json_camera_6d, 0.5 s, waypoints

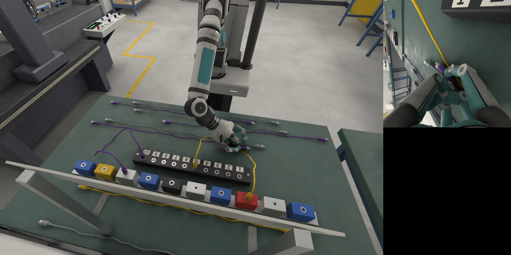R 196 76 744, 72 59 37, -37 -13 92, 21, tips 0 23 110, 6 -5 142, -16 -18 82, -6 5 142, -23 -8 146. Base. Camera 619, 0 -66 -75
{"arm": {"position": [0.196, 0.076, 0.744], "rotation": [-0.590, 0.798, -0.123, -0.368, -0.130, 0.921], "gripper": 0.021, "thumb": [0.000, 0.023, 0.110], "index": [0.006, -0.005, 0.142], "middle": [-0.016, -0.018, 0.082], "ring": [-0.006, 0.005, 0.142], "little": [-0.023, -0.008, 0.146]}, "base": [0.000, 0.000, 0.000]}

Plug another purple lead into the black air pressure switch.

{"arm": {"position": [0.196, 0.076, 0.744], "rotation": [-0.590, 0.798, -0.123, -0.368, -0.129, 0.921], "gripper": 0.021, "thumb": [0.000, 0.028, 0.100], "index": [-0.004, 0.006, 0.132], "middle": [-0.013, -0.017, 0.093], "ring": [0.005, -0.003, 0.133], "little": [-0.023, -0.008, 0.146]}, "base": [0.000, 0.000, 0.000]}
